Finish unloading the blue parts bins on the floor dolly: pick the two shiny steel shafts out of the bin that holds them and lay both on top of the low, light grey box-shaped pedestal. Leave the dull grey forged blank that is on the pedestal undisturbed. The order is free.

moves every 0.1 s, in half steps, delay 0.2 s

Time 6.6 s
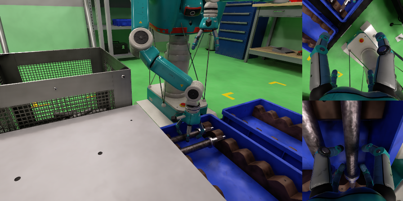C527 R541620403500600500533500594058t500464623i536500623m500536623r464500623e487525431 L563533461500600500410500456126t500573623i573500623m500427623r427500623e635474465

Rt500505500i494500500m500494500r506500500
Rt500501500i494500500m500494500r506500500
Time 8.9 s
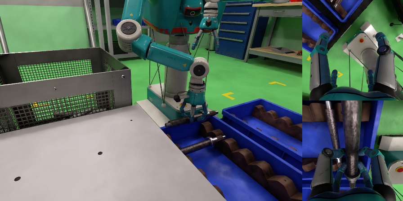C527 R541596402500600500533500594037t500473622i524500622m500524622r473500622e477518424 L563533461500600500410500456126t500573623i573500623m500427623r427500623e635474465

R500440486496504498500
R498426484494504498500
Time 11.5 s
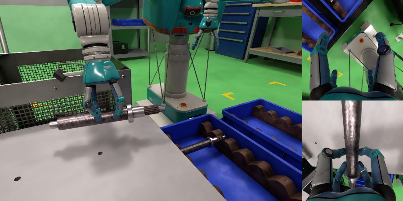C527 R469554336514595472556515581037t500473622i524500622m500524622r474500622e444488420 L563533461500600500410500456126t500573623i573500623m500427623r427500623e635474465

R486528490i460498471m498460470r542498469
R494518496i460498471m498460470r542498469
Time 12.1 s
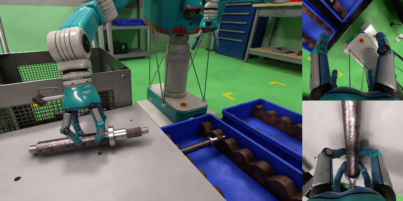C527 R460565330514595471557516581037t500473622i524500622m500524622r474500622e455494415 L563533461500600500410500456126t500573623i573500623m500427623r427500623e635474465

Ri460498471m498460470r542498469
Ri460498471m498460470r542498469
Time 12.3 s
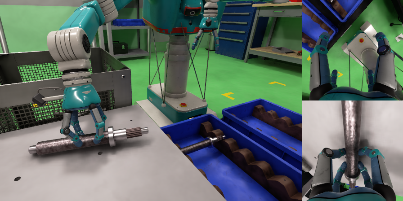C527 R460565330514595471557516581037t500473622i524500622m500524622r474500622e455494415 L563533461500600500410499456126t500573623i573500623m500427623r427500623e635474465

Ri460498471m498460470r542498469
Ri460498471m498460470r542498469
R500508502t500524488i468498481m498467480r535498480
R500504502t500509497i488499495m499487495r513499495
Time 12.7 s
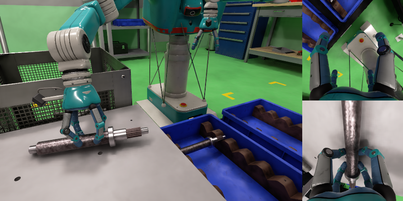C527 R460565330514595471557516581037t500473622i524500622m500524622r474500622e455494415 L563533461500600500410499456126t500573623i573500623m500427623r427500623e635475465

R500500502t500499500i501500500m500501500r499500500
Rt500498500i502500500m500502500r498500500
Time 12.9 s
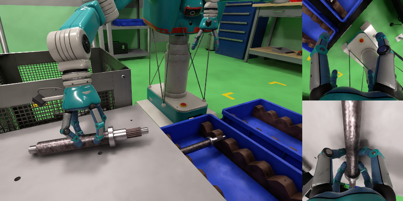C527 R460566330514595471557517581037t500473622i524500622m500524622r474500622e456494415 L563533461500600500410499456126t500573623i573500623m500427623r427500623e635475465

Rt500497500i502500500m500503500r498500500
Rt500497500i503500500m500503500r497500500
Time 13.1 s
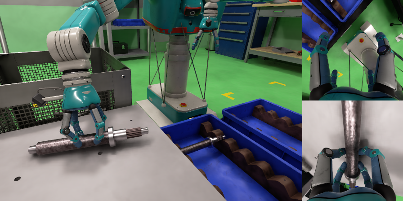C527 R460565330514595471557516581041t500472622i526500622m500526622r472500623e456494415 L563533461500600500410499456126t500573623i573500623m500427623r427500623e635475465

Rt500487500i514500500m500515500r488500500
Rt500485500i517500500m500517500r486500500
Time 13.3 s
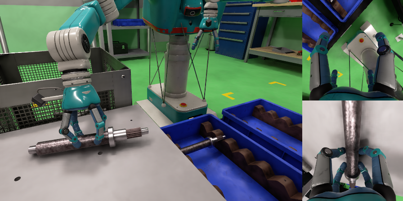C527 R460565330514595471557517581045t500470622i527500622m500528622r470500623e456494415 L563533461500600500410500456126t500573623i573500623m500427623r427500623e635475465

Rt500490501i513500501m500512501r489500500
Rt500498500i505500500m500504500r496500500
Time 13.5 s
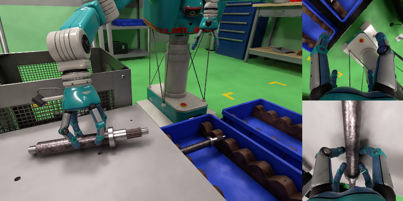C527 R460566330514595471557516581057t500463622i533500623m500534623r465500623e456494415 L563533461500600500410500456126t500573623i573500623m500427623r427500623e635475465

R500496502
R500484506t500502500i499500500m500499500r501500500
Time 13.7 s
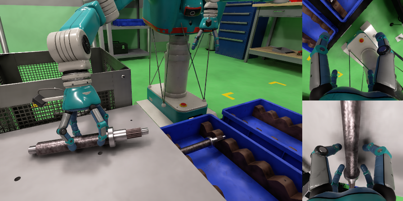C527 R460566330514595471557516581072t500456623i542500623m500542623r458500623e456494415 L563533461500600500410500456126t500573623i573500623m500427623r427500623e635475465

R496466508
R494446512i498500500m500498500r502500500
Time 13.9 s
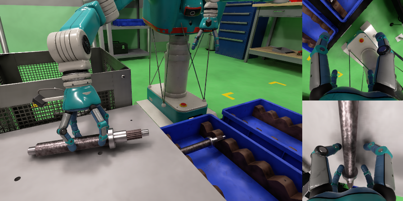C527 R461566330514595471557516581070t500458623i542500623m500542623r458500623e454493415 L563533461500600500410500456126t500573623i573500623m500427623r427500623e635475465

R500432518i499500500m500499500r501500500
R520432532
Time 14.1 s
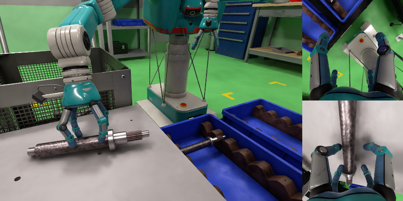C527 R460561331514595471557517581069t500458623i541500623m500541623r458500623e449491417 L563533461500600500410500456126t500573623i573500623m500427623r427500623e635474465

R546442546502498500500
R568464554502496502500e462472520
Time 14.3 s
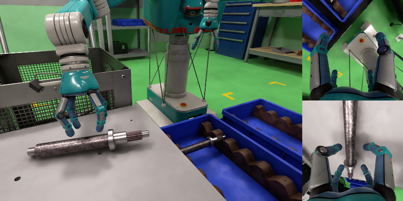C527 R461554333513595471557517581069t500459623i541500623m500541623r459500623e442488420 L563533461500600500410500456126t500573623i573500623m500427623r427500623e635474465

R582488557502494502500
R588498559502492502500
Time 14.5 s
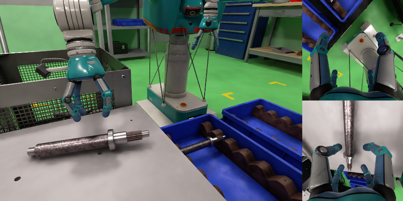C527 R467548339513595471556517581069t500459623i541500623m500541623r459500623e438484423 L563533461500600500410500456126t500573623i573500623m500427623r427500623e635475465

R588498557502492502500
R586500557502494502500
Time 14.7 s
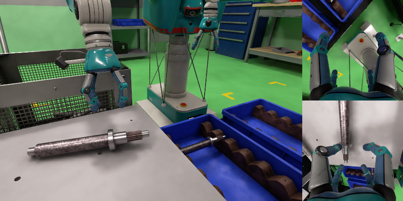C527 R474548343513595472554517582069t500459623i541500623m500541623r459500623e437484423 L563533461500600500410500456126t500573623i573500623m500427623r427500623e635475465

R588500557502494502500
R590500557502494502500
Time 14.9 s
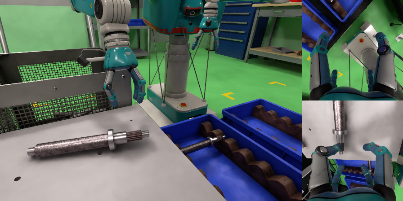C527 R486548351512596473551517584069t500459623i541500623m500541623r459500623e438485423 L563533461500600500410500456126t500573623i573500623m500427623r427500623e635475465

R588500557502494502500
R588500559502494502500
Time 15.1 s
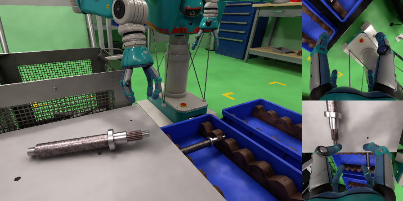C527 R496549357512596474549517585069t500459623i541500623m500541623r459500623e440487422 L563533461500600500410500456126t500573623i573500623m500427623r427500623e635475465

R586502557502492502500
R584508557502492502500
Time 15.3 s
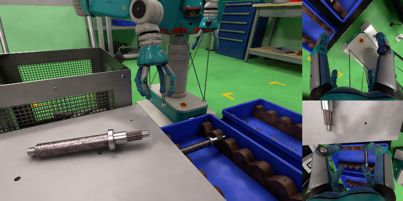C527 R505549364512596475547517586069t500459623i541500623m500541623r459500623e443489420 L563533461500600500410500456126t500573623i573500623m500427623r427500623e635475465

R584516557502494502500
R580528557502494502500
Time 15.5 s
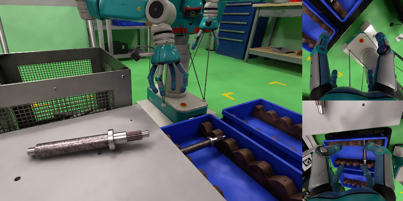C527 R513550368512596476545517588069t500459623i541500623m500541623r459500623e445491420 L563533461500600500410500456126t500573623i573500623m500427623r427500623e635475465

R576540555502494502500
R566556550502494502500
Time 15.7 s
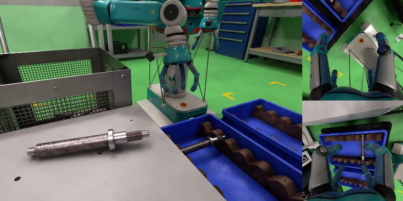C527 R524552376511597477543516589069t500459623i541500623m500541623r459500623e454497417 L563533461500600500410500456126t500573623i573500623m500427623r427500623e635475465

R556568544500494502500
R544580538500494502500
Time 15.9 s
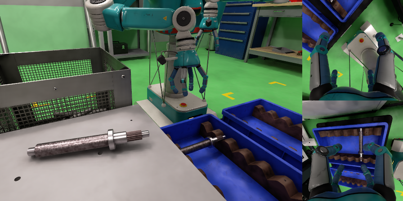C527 R533558382511597478540516590069t500459623i541500623m500541623r459500623e460502417 L563533461500600500410500456126t500573623i573500623m500427623r427500623e635475465

R534588532502494502500
R528594528502494502500
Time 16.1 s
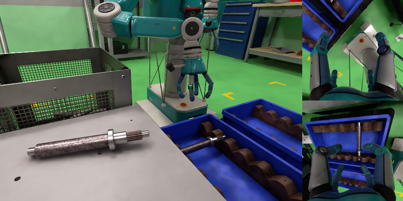C527 R538566386510597478538516591069t500459623i541500623m500541623r459500623e465508419 L563533461500600500410500456126t500573623i573500623m500427623r427500623e635475465

R526594522500494502500
R522590512
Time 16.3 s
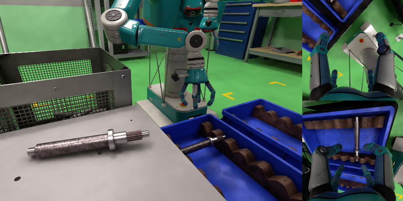C527 R542577390510597480536516592069t500459623i541500623m500541623r459500623e469513421 L563533461500600500410500456126t500573623i573500623m500427623r427500623e635475465

R516584502
R512572496
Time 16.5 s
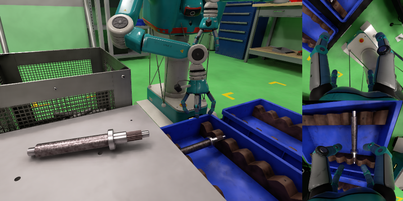C527 R545588392509597480534516593069t500459623i541500623m500541623r459500623e474517423 L563533461500600500410500456126t500573623i573500623m500427623r427500623e635475465

R508558494
R504540494
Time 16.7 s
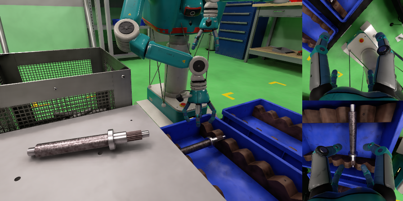C527 R546597391509598480534516593069t500459623i541500623m500541623r459500623e478520425 L563533461500600500410500456126t500573623i573500623m500427623r427500623e635475465

R502526496
R500512498
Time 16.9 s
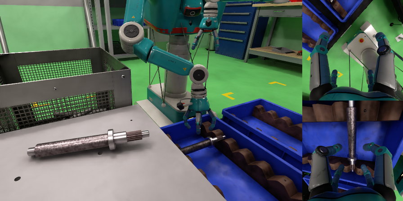C527 R547603391509597480534516593069t500459623i541500623m500541623r459500623e481521426 L563533461500600500410500456126t500573623i573500623m500427623r427500623e635475465

R500502500
hold
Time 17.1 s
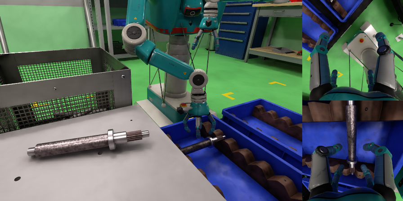C527 R547606390510597480534516593069t500459623i541500623m500541623r459500623e482522427 L563533461500600500410500456126t500573623i573500623m500427623r427500623e635475465

hold
R502506498
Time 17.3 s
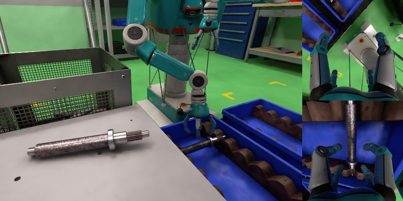C527 R547606390510597480534516593069t500459623i541500623m500541623r459500623e482522427 L563533461500600500410500456126t500573623i573500623m500427623r427500623e635475465

R504518496
R506530494
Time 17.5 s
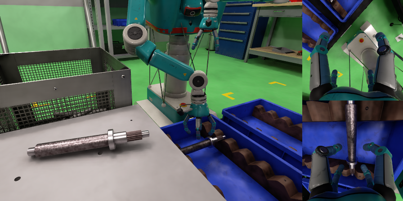C527 R547607390510597480534516593069t500459623i541500623m500541623r459500623e483522427 L563533461500600500410500456126t500573623i573500623m500427623r427500623e635475465

R508538492
R508538492
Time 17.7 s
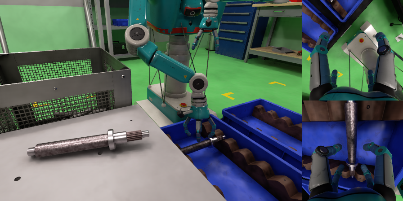C527 R548609389510597480534516593069t500459623i541500623m500541623r459500623e484522427 L563533461500600500410500456126t500573623i573500623m500427623r427500623e635475465

R506532492
R504522494
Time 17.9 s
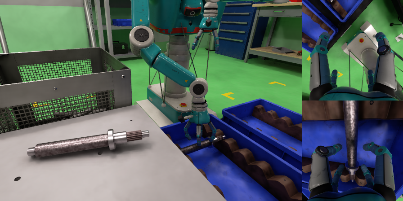C527 R549615388510597480534516593069t500459623i541500623m500541623r459500623e490524429 L563533461500600500410500456126t500573623i573500623m500427623r427500623e635475465

R504514498
R502506500
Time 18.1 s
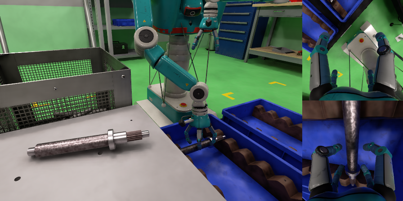C527 R549618387510597480534516593069t500459623i541500623m500541623r459500623e494524430 L563533461500600500410500456126t500573623i573500623m500427623r427500623e635475465

R500500500
hold
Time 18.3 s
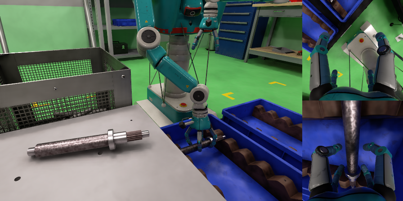C527 R550619387510597480534516593069t500459623i541500623m500541623r459500623e495525430 L563533461500600500410500456126t500573623i573500623m500427623r427500623e635475465

Rt500504500i496500500m500496500r504500500
Rt500505500i495500500m500495500r505500500
Rm500495500r505500500
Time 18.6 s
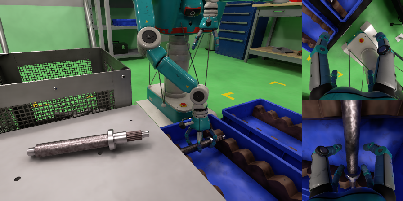C527 R550619387510597480534516593067t500459623i540500623m500540623r459500623e495525430 L563533461500600500410500456126t500573623i573500623m500427623r427500623e635475465

Rt500505500i495500500m500495500r505500500
Rt500505500i495500500m500495500r505500500
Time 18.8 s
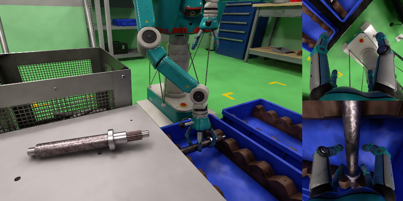C527 R550619387510597480534516593062t500462623i538500623m500537623r462500623e495525430 L563533461500600500410500456126t500573623i573500623m500427623r427500623e635475465

Rt500505500i495500500m500495500r505500500
Rt500505500i495500500m500495500r505500500
Rt500505500i495500500m500495500r505500500
